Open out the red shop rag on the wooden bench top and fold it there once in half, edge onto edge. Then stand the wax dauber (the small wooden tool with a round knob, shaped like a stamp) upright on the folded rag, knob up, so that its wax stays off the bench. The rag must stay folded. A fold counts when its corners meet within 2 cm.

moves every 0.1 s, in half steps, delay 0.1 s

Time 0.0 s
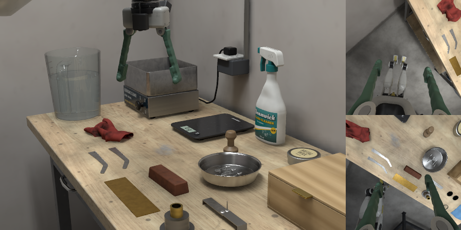C517 R483568529500600500595500469124e479474458 L363553553500600500595500469124e290458554

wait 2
R504500498
R510500498502500498500
R516502497506500498500
R524502495508500498500
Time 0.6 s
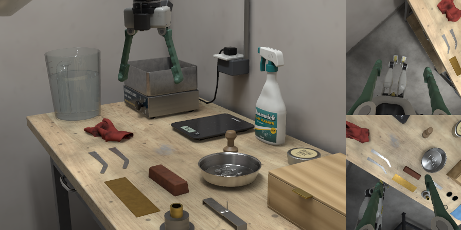C517 R484568529501600501595500469124e479474457 L363553553500600500595500469124e290458554

R530502493508500496500
R532504493510498494500
R536506492512498495500
R540510490512498495500e512522456
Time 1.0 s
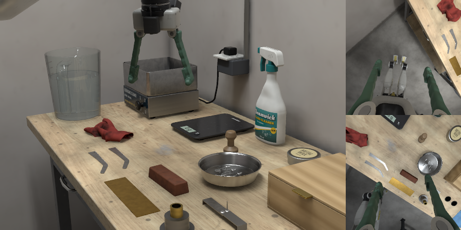C517 R491569527503600509595500470124e481477450 L363553553500600500595500469124e290458554

R542512492514498493500e512524454
R542514492516498493500e514534451
R542516494516498493500
R542522496516498493500
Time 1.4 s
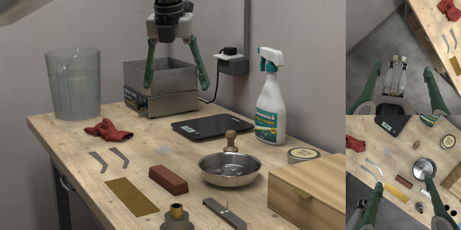C517 R500572525507598520596499471124e485483440 L363553552500600500595500469124e290458554

R538524500516498491500
R534528503516496491500e514560457
R528532511518494491500e514568461
R521534517518494491500e513574467
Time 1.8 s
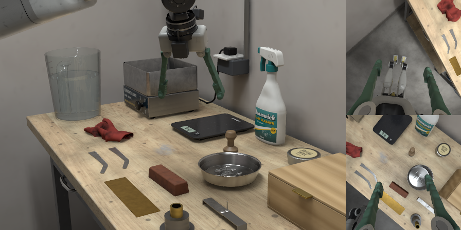C517 R508578526512594533596497473124e488496430 L363553552500600500595500469124e290458554

R515534525519494489500e511576474
R509536530517494489500
R500534540516494491500
R494532548516492491500e508590498
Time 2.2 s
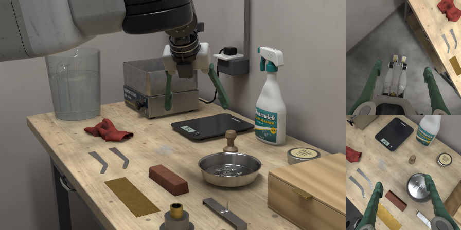C517 R511585531517588545597493478124e491512424 L363553552500600500595500469124e290458554

R486528557519490489500e506598508 Le500502498
R477524563519492489500e501590518
R471516571517492489500e501576528
R465514573515490489500e498572536
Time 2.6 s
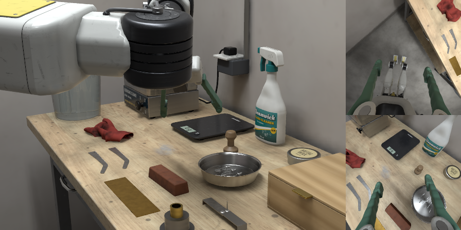C517 R507591544520579558598488483124e492532426 L363552552500600500595500469124e290457554

R459508574515488489500e496568540
R457498576515490489500e496556540
R451496574515490489500e494550546
R449488572515490489500e492546546
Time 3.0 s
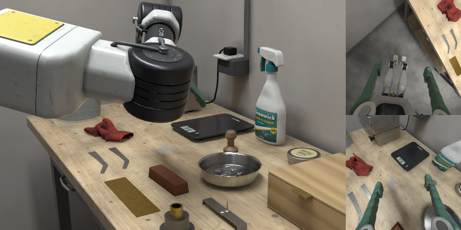C517 R498592561521571567598481490124e491547435 L363553553500600500595500469124e290457554

R449484570512490491500e492540548
R449482566512490491500e492532546
R451478560510492490500
R454478552508492490500
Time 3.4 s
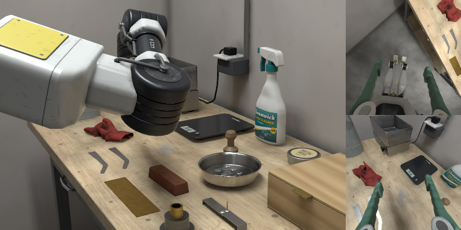C517 R487589576521563575597474495124e489556446 L363553553500600500595500469124e290457554

R456478546508492490500
R460480540508494492500e493512532
R467480533508496494500
R473482525506496496500
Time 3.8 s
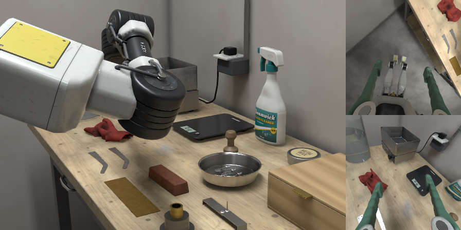C517 R477584586521557580595468498124e487561456 L363553553500600500595500469124e290457554

R479488519504496496500
R487492513
R494496506
hold
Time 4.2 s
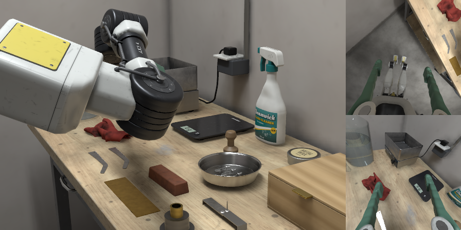C517 R473581590520554581594466499124e486562460 L363553553500600500595500469124e290457554

hold
hold
R479522527488504505460
R458544554478510511460
R449548568471514513460
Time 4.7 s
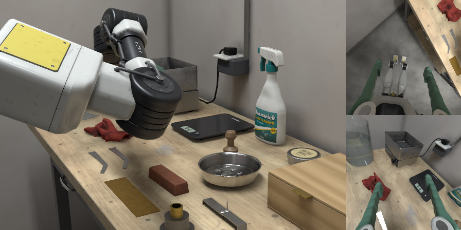C517 R471583591520558579595468499124e484563466 L363553552500600500595500469124e290457554

R449546566469514515500e450472646
R449544560465512517460e454440636
R452542554463512516460e451422626
R458534548465510515460e449416610
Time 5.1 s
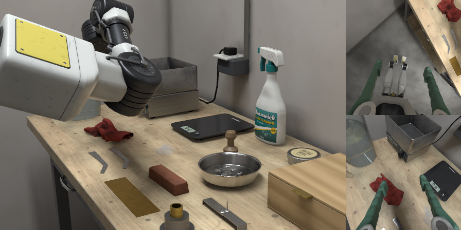C517 R460594606519576562598479496090e474558496 L363553553500600500595500469124e290457554

R466530541469510513465e450424588
R470528537473508513500e445434578
R475522529478506511500e443448566
R481514521484506507500e448464552
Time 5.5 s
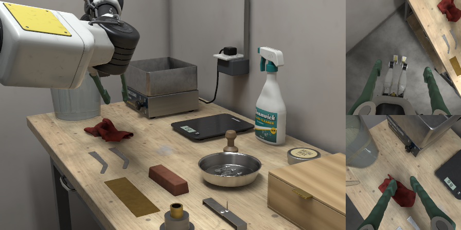C517 R452602616514590541599488493040e462542517 L363553553500600500595500469124e290457554

R485512517488504505500e452472542
R487512515488502505500
R487512517488504505500
R487514517488504505500
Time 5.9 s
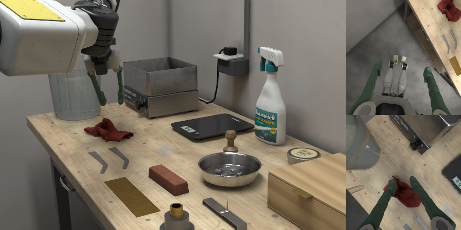C517 R448605620510595530599492492040e451535527 L363553552500600500595500469124e290457554

R493498528494504504500
R508476544504504500500e437474533
R514476541506504498500e447480524
R502506508494504500500e457486518
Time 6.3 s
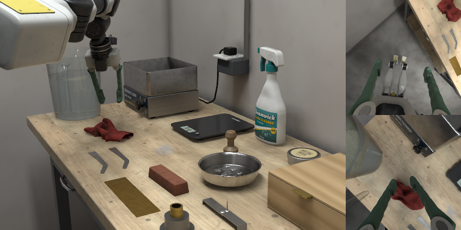C517 R447603627508596526599495489040e435528536 L363553553500600500595500469124e290458554

R481532481484500503500e463490512
R467542485484496503500e480510507
R476522511e498534498
R491506518496502498500e510544494
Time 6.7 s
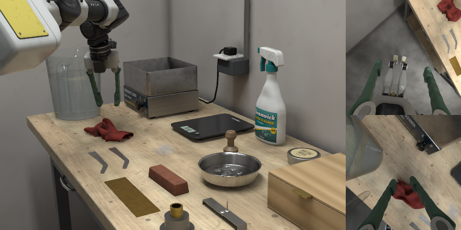C517 R444608626505598518599497490040e428526539 L363553552500600500595500469124e290458554

R500506502492504502500e508546494
R502506494492506506500e506534496
R502506504494506504500e496516500
R495504512494502502500
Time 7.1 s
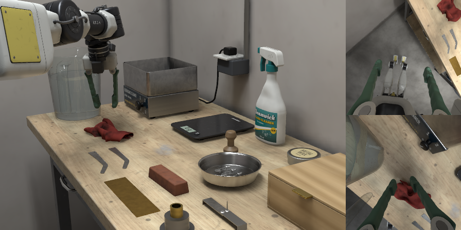C517 R443609627504599513599498488040e429534538 L363553552500600500595500469124e290458554

R492506510494502502500
R492506504494502502500
R496506502
hold
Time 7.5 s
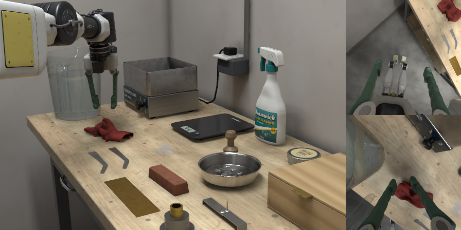C517 R441611628501600507599500486040e426534539 L363553553500600500595500469124e290458554

hold
hold
R498526496e500530496
R498552492e500564490
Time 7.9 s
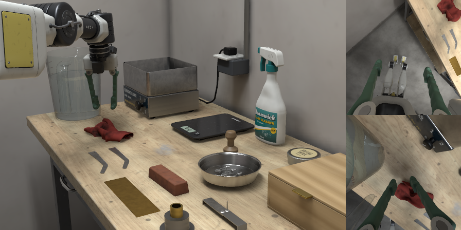C517 R441611628501600507599500486040e425534539 L363553552500600500595500469124e290458554

R500558492e498566490
R502546496e496542494
R500534498e496524496
R498524498e496516498
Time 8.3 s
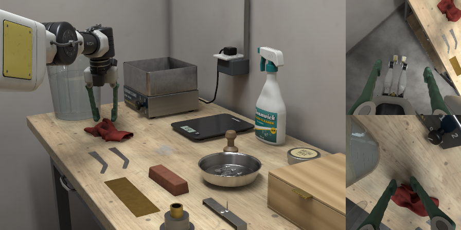C517 R441622627501600507599500486040e425546537 L363553553500600500595500469124e290458554

Re498510498
R502502502
hold
R500500500
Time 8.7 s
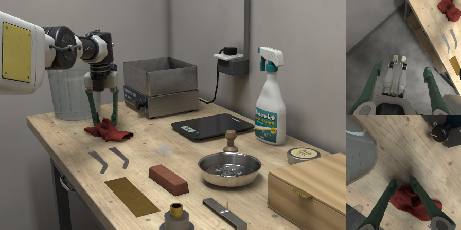C517 R441625626501600507599500486040e425548537 L363553552500600500595500469124e290457554

hold
hold
R500500500500500500460
hold
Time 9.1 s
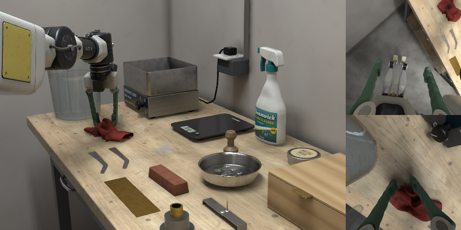C517 R441625626502600507599499486040e425548537 L363553552500600500595500469124e290457554

hold
hold
hold
hold
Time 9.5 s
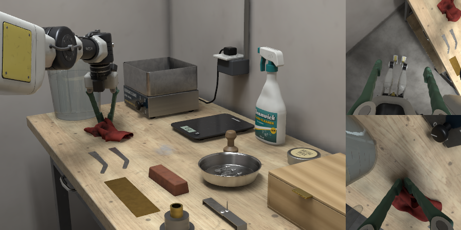C517 R441625626501600507599500486002e425548537 L363553553500600500595500469124e290458554

hold
hold
hold
hold
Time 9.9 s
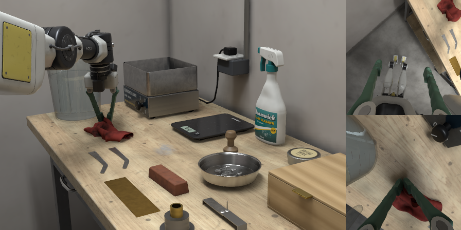C517 R441625626501600507599500486001e425548537 L363553552500600500595500469124e290457554

hold
R516478507502514500500
R535456514506530500500
R551458518510532498500
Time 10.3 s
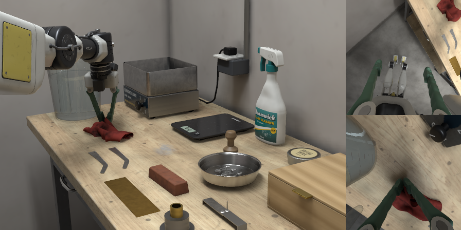C517 R442623627502600507598500482001e425547537 L363553553500600500595500469124e290458554

R563476517514530499500
R571488517516530499500
R578496511514528499500
R576494501512530501500
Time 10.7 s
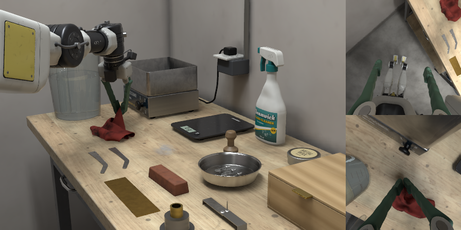C517 R456617631505599516591502459001e430546535 L363553552500600500595500469124e290458554

R574490491510534500500
R571492483506534502500
R567496479506532502500
R553512482504526502500
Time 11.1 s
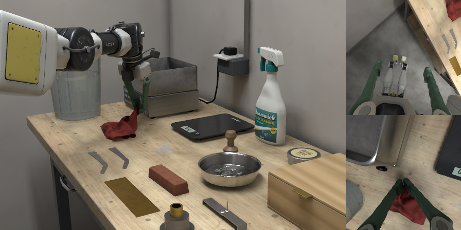C517 R472615629508597521578507438001e436548532 L363553552500600500595500469124e290458554

R539534486502518500500
R526540491502510500500
R518546491
R510526496500502500500
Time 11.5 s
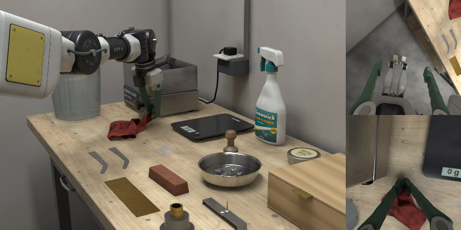C517 R481621626510597522568509427001e440549530 L363553553500600500595500469124e290458554

hold
hold
hold
hold
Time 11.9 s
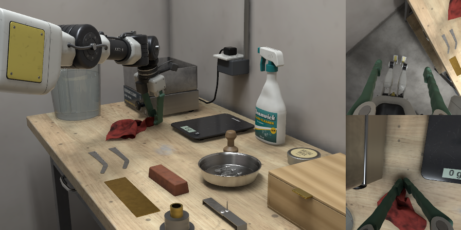C517 R483624625510597522567509427001e440546531 L363553552500600500595500469124e290457554

hold
hold
hold
hold
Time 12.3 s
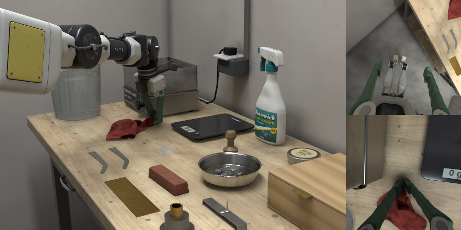C517 R483624625510597522567509427001e440546531 L363553552500600500595500469124e290458554

hold
hold
hold
hold
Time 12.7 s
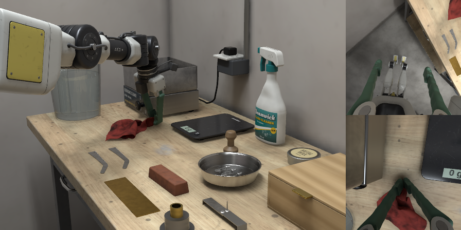C517 R482624625510597522567509427001e440546531 L363553552500600500595500469124e290458554

hold
hold
hold
hold
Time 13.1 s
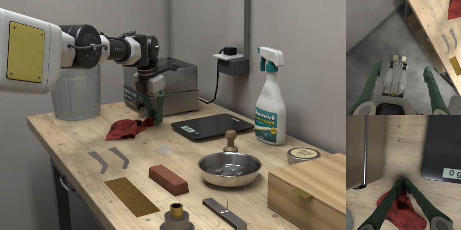C517 R482624625510597522567509427001e440546531 L363553552500600500595500469124e290457554

hold
hold
hold
hold
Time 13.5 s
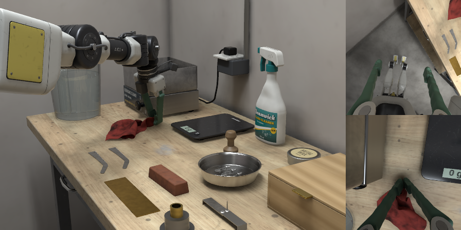C517 R482624625510597522567509427001e440546531 L363553552500600500595500469124e290457554

hold
hold
hold
hold
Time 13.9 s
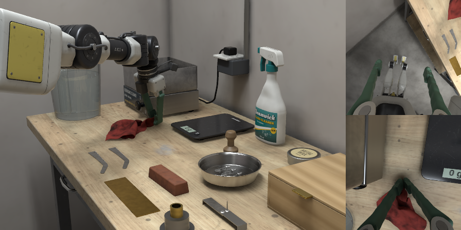C517 R482624625510597522567509427001e440546531 L363553553500600500595500469124e290457554

hold
hold
hold
hold
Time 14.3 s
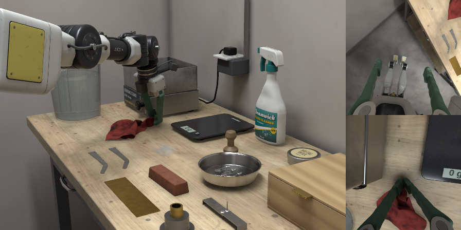C517 R482624625510597522567509427001e440546531 L363553552500600500595500469124e290457554

hold
hold
hold
hold
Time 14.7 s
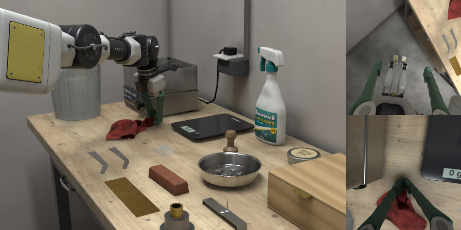C517 R482624625510597522567509427001e440546531 L363553552500600500595500469124e290457554

hold
hold
hold
hold
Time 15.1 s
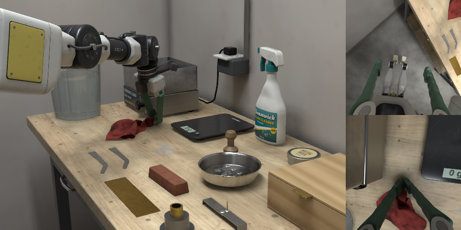C517 R482624625510597522567509427001e440546531 L363553552500600500595500469124e290457554

hold
hold
hold
hold
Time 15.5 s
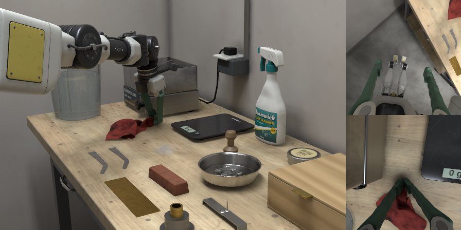C517 R483624625510597522567509427001e440546531 L363553552500600500595500469124e290457554

hold
hold
hold
hold
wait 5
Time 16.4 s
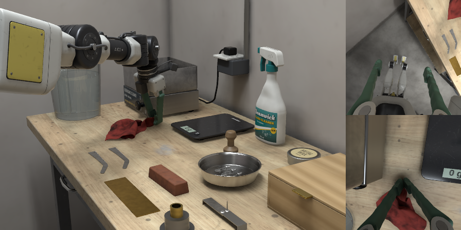C517 R482624625510597522567509427001e440546531 L363553552500600500595500469124e290457554

hold
R513488489498504502500e504508496
R525476475494508504500e510504494
R531478467492512504500
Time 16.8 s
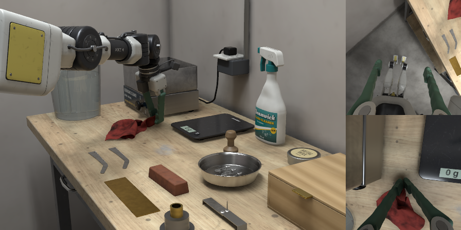C517 R484622623510597520566509425001e440547531 L363553553500600500595500469124e290457554

R529486467492512504500
R519492481496506504500
R506498492
hold
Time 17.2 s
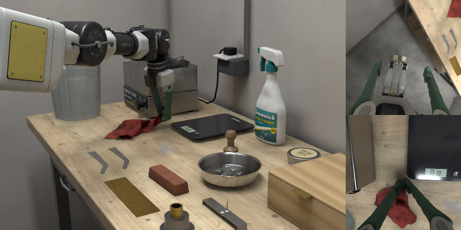C517 R489620618508598516561508421001e443544530 L363553552500600500595500469124e290457554

hold
hold
hold
hold
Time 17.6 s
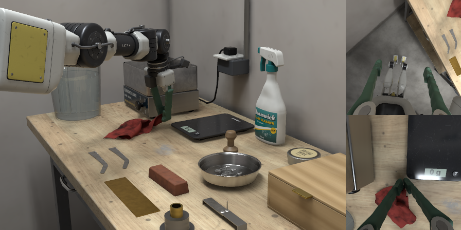C517 R489620618508598516561507421001e443545529 L363553552500600500595500469124e290458554

hold
hold
hold
hold
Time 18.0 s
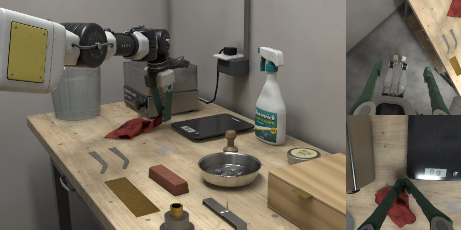C517 R489620618508598515561507421001e443545529 L363553553500600500595500469124e290458554

hold
hold
hold
hold
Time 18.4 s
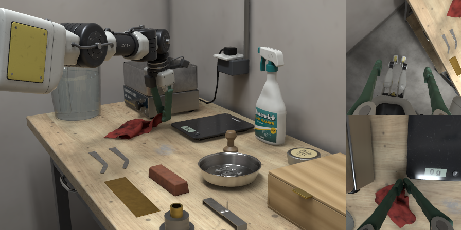C517 R489620618508598515561507421001e443545529 L363553552500600500595500469124e290458554

hold
hold
hold
hold
